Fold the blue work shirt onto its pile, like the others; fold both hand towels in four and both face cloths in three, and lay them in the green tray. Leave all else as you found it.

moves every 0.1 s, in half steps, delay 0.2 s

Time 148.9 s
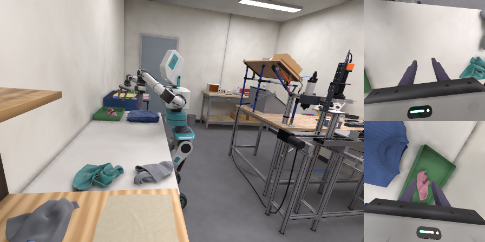C517 R338610752464593490419463455051e426562796 L424590595493600497542500409050e483555555

R484510512499500504500 L508494443496470501500e527502492
R484512512499500504500 L508494443498468502500e531494494
R484512512 L508494445498468502500e531492496
R482512512499500504500 L508496445498468502500e527494498
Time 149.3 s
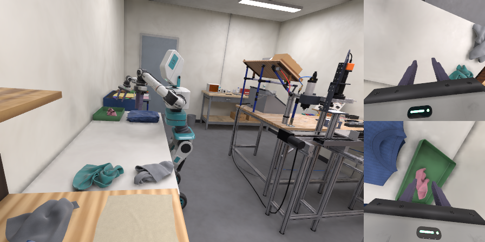C517 R334612755461592490420461455051e426563797 L426589582494600494562499422050e489556553

R482510510 L508496447498468502500e525494498
R484512510497500504500 L508496447498468502500e522492499
R483512508497500504500 L507494449498468502500e520490501
R482512510499500504500 L507496449498468502500e516494500
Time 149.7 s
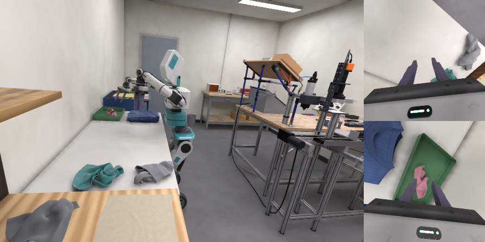C517 R331615757459591489421459455051e426565796 L428588570495600492580499439050e495554553

R483510508499500504500 L509498449498468500500e514496500
R483512508 L509498451498468500500e514496500
R483514508499500504500 L509496451498468502500e512496500
R483512508 L509498453498468502500e512498500
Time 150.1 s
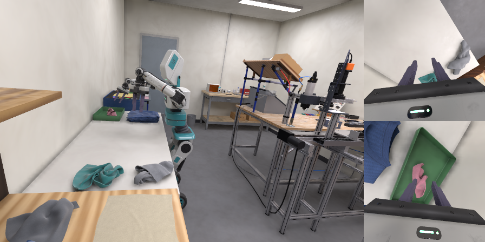C517 R327617759457589488422456456051e425566796 L430587559497599490592499461050e498553553

R485512508499500504500 L507500454498470502500e508496501
R487510504 L505500464498476502500e504496501
R491506505 L503498476498484500500
R496502501 L502500488498492500500
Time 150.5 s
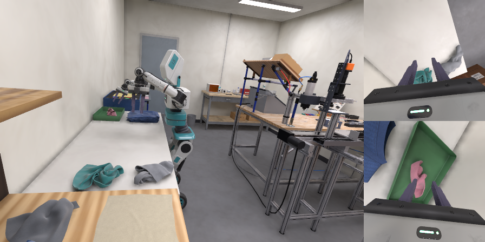C517 R323620760455588487423454456051e424568795 L432587549498599489599500484050e500553553

hold
L500500500
hold
R500502500500500502482
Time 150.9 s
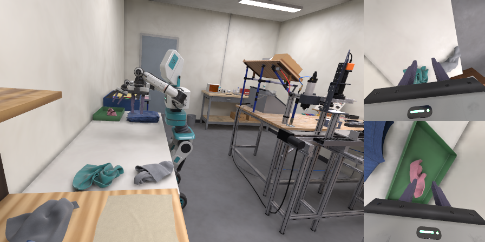C517 R322621761455588487423454456051e424568795 L432587547499599487599500489050e500553553

R496510497 L500500500
R494520497502500500500
R491530495504500501500
R489538494504500501500
R486540496504498501500
